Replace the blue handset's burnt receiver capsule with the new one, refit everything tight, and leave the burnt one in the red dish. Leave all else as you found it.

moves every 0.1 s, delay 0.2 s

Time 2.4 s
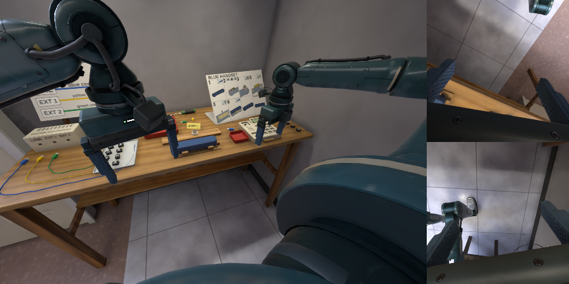C536 R551574358499600500581500558110e605513305 L467553301500600500418500443110e407520260 E465537

hold
B503499498
B510497491
B519493481
B529490472
B539486464
B547484457
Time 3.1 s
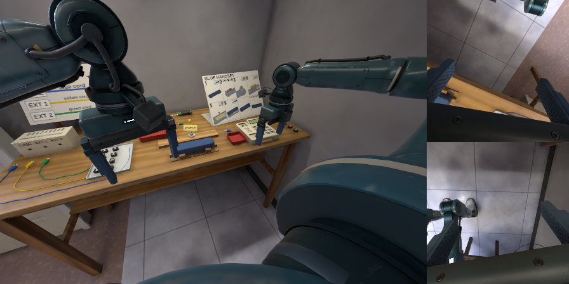C536 R551574358499600501581500558110e605513305 L466553301500600500418500443110e407520260 E465537

B553481450
B558478445
B562476441
B564476439
B565475438
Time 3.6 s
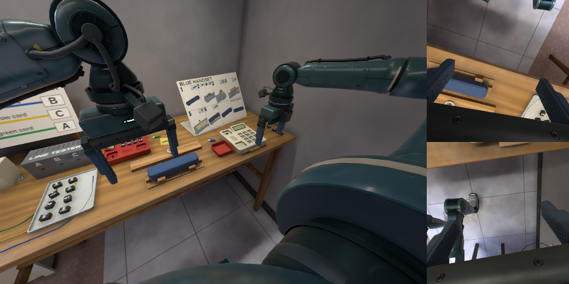C536 R551574358499600501581500558110e605513305 L467553301500600500418500443110e407520260 E465537

B564475439
B562476441
B559478445
B554481449
B547483455
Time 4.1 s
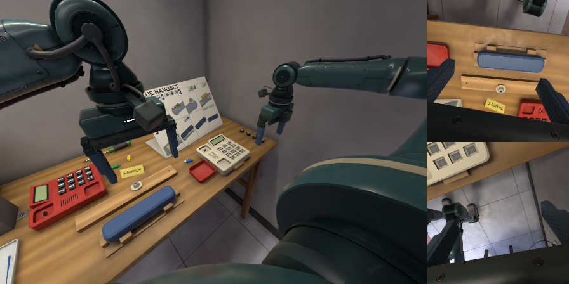C536 R551574358499600500581501558110e605513305 L467553301500600499418500443110e407520260 E465537

B539486463
B530489471
B521493480
B512496489
hold
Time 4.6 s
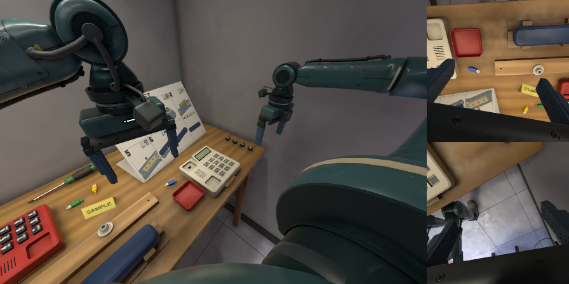C536 R551574358499600500581501558110e605513305 L467553301500600499418500443110e407520260 E465537

hold
hold
hold
hold
hold
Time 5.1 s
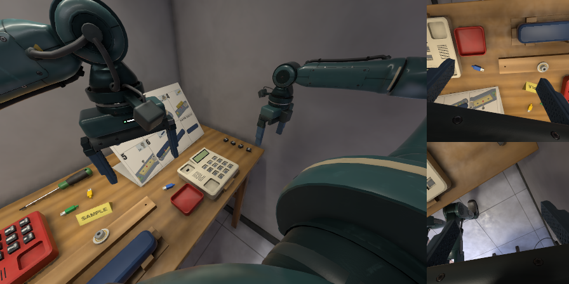C536 R551574358499600500581500558110e605513305 L467553301500600500418500443110e407520260 E465537

hold
E508502
E529506
E562512
E596519
E623525
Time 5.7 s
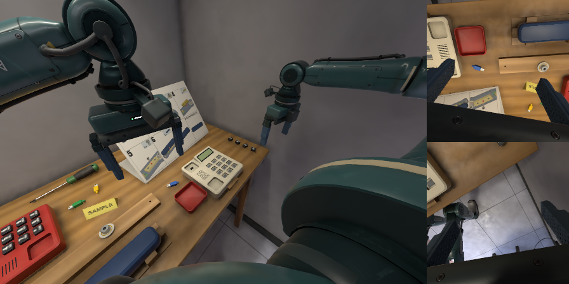C537 R564574352499600501587500550110e612513295 L474553304500600500413500451110e411519269 E471538

E637528
E637528
E622525
E593519
E557511
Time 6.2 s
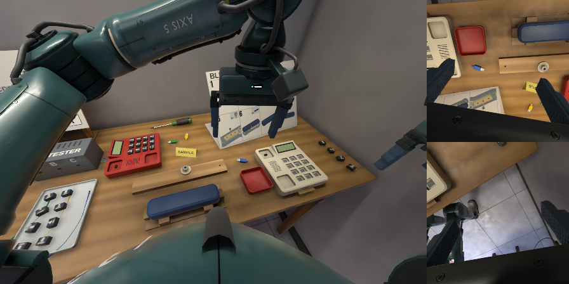C545 R624571295500600501600500491110e630510220 L522550307500600500401500510110e451517315 E506545

hold
hold
hold
hold
hold
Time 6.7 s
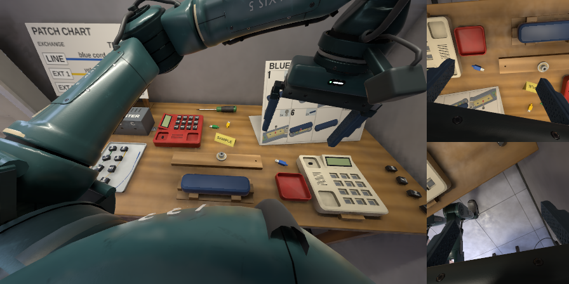C548 R637570261500600501594500465110e623509187 L542549299500600500407500536110e475516325 E521548

hold
R491502504502495499460 L498504499499495500460e496495500
R479505509504489499460 L495508499498489501460e490489500
R466507514507482499460 L492512499497483501464e484487501
R455509518510476499500 L490515499496478500500e483490502
R446511522512472499500 L488519497495472500500
R443512523513471500500 L488521497494470500500
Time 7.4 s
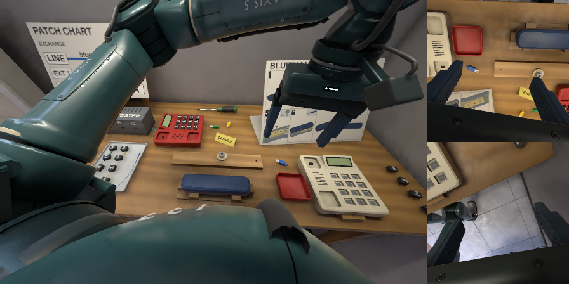C548 R626572266501600508599501484085e624511186 L539553299499600497402499518081e469511326 E521548

R452510519510475502500 L490518498494475499500
R463507514508481503500 L492514499496481499500
R470506512506484502500e509526509 L494511499497484499500
R471505512506485502500e508522511 L494511499497484499500e489509504
R469506512506484503500e504500512 L493512499497483499500e487511505
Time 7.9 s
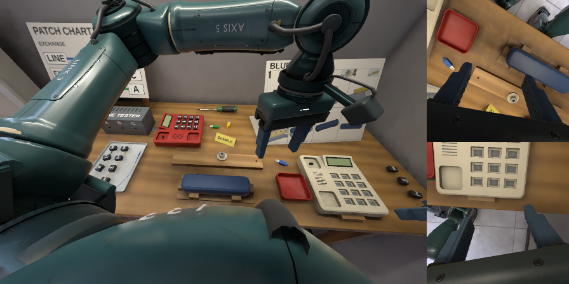C548 R602577275492596525596500528068e629524190 L534562298503599488403500474068e461515329 E521548

R465507513507483504500e499471515 L493513499497482499500
R463507513507482504500e497460520 L493513499497481498500
R458507515507479505500e498465529 L492515499497478497500
R447509518509474507500e498471543 L490519499496473497500
R439511520509470509500 L488522499495469496500
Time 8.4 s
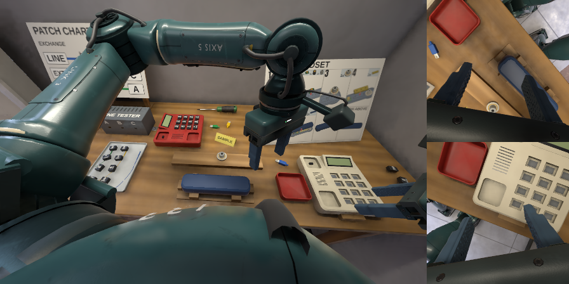C548 R584581281478592531583500556068e629513200 L530569297510598485418500443068e453520331 E521548

R436511520509468511500 L488523500496467495500
R437511519508469512500 L488523500497467494500
R438511518506469512500 L489521500498469494500
R443510516505471512500e491520562 L490518500498473495500
R452508513503476511500e488520552 L491515501498478496500
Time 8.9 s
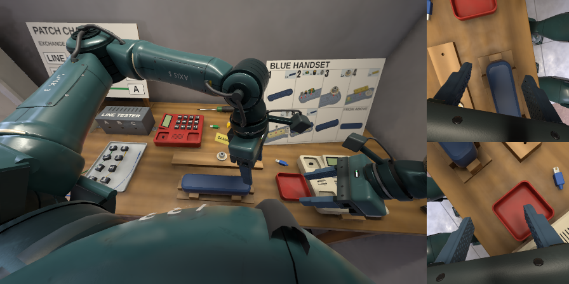C548 R555586290450583525546501589068e627508226 L525579297525596488456500410068e442524331 E521548

R465506510502483508500e488514539 L494511501499483497500
R478504506502489505500e489506526 L496507500500489498500
R489502504501494503500e493500514 L498504500500494499500
hold
hold
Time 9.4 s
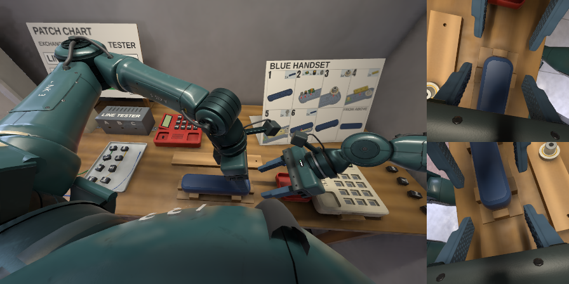C548 R533590296431572506509500600068e622515250 L521587297534594497492500400068e435528331 E521548

R500500500
hold
R500500500 L500501500
R500499500e500501498 L500505500e500503500
Re500504496 L500510500e500509500
Re500507494 L500513500e500514500
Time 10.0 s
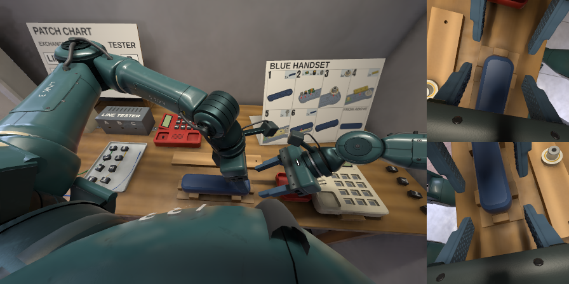C548 R531590296430572505507500600068e621515252 L521587297534594498494500400068e435528331 E521548

Re500508494 L500515500e500516500
Re501509494 L500516500e500516500
R500500500e501508495 L500514500e500514500
Re500506496 L500511500e500511500
hold
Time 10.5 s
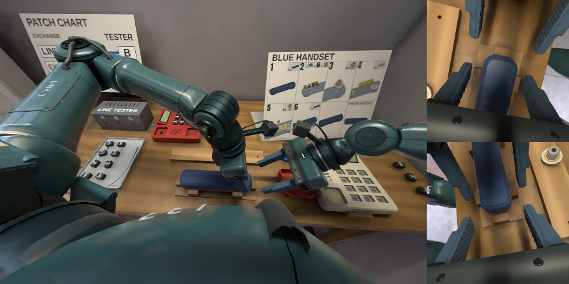C548 R531582296430572505507500600068e621512249 L521587297534594498493500400068e435528331 E521548

R500500500
L500500500
hold
hold
R495509500500499500500 L497504498
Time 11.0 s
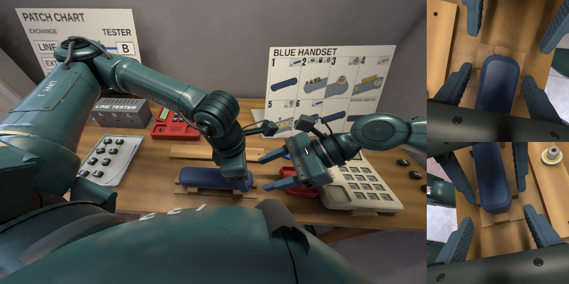C548 R531580296430572505507500600068e621510248 L521587297534594498494500400068e435528331 E521548

R490518500 L495507497500501501500
R486522500500499499500 L496506498
R486521500 L498502500
R488518501500499500500
R491514501
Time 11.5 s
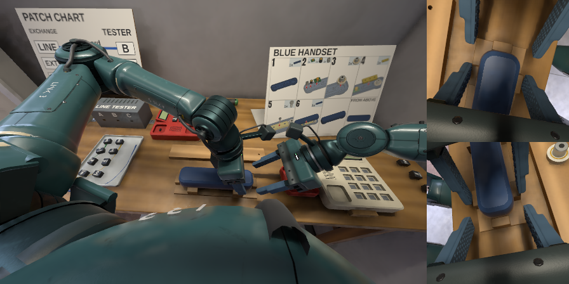C548 R527587296431572503505500600068e618512256 L519589296534594497493500400068e434529331 E521548

R495507500
hold
R500500500
R501500500500500500478 L500500500500500500478
hold
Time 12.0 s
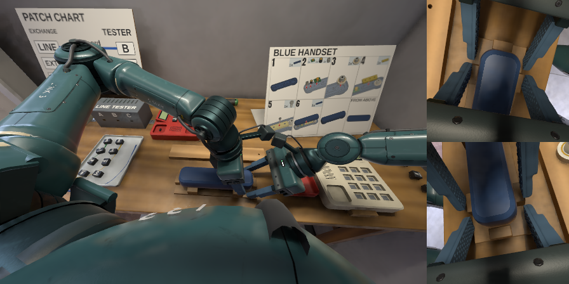C548 R524592296431572503505500600068e616514259 L519589296534594497493500400068e434529331 E521548

R500500500
hold
hold
hold
R500500500500500500494 L500500500500500500494
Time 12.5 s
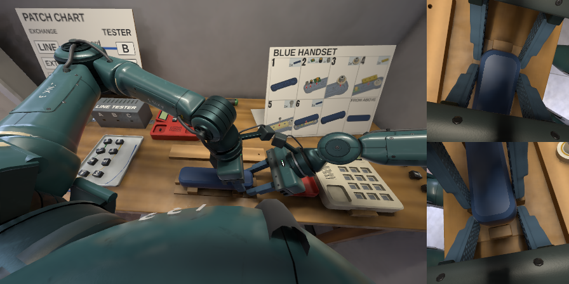C548 R524592296431572503505500600051e616514259 L519589296534594497493500400051e434529331 E521548

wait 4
L500499500
L500497500
L500495500
L500494500
L500493500
L500494500
L500494500
L500494500
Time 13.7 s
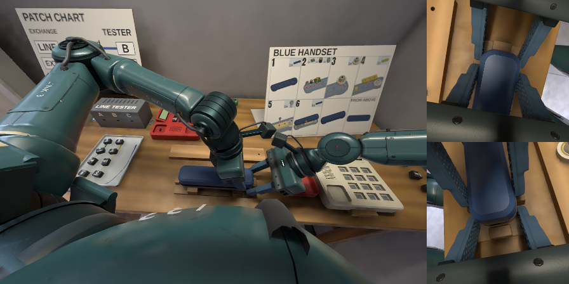C548 R524592296431572503505500600051e616514259 L519587296534594497493500400051e434528331 E521548

L500496500
L500498500
hold
hold
R500500500501500500515 L499494501
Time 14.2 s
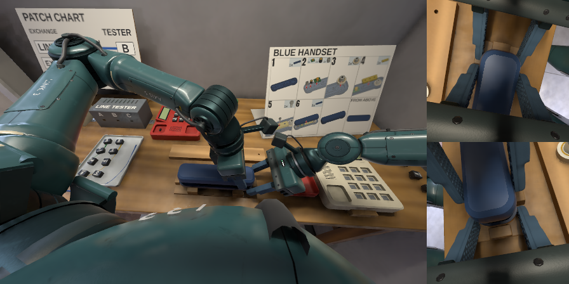C548 R524592296431572503505500600051e616514259 L519584296534594497493500400051e433526331 E521548

L497489502
L491489509
R501499500 L485492516
R506492500 L478496524
R513482498499501500500 L474498528
